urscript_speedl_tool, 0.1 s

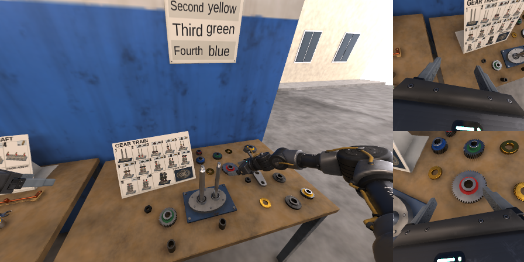R 239 604 585, -50 72 48, 69 1 72, 110. L -495 336 278, 14 77 63, 98 0 -21, 80. Base. Head -11 30. Camera 1451, 0 50 87, 100 0 0

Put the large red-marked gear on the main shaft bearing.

speedl(in_tool([0.001, 0.075, 0.037, -0.19, 0.07, 0.17]), a=5) # right
rq_move(0) # right
speedl(in_tool([0.000, 0.000, 0.000, 0.00, 0.00, 0.00]), a=5) # left
rq_move(70) # left
set_base([0.000, 0.000, 0.00])
set_head([0.00, 0.00])
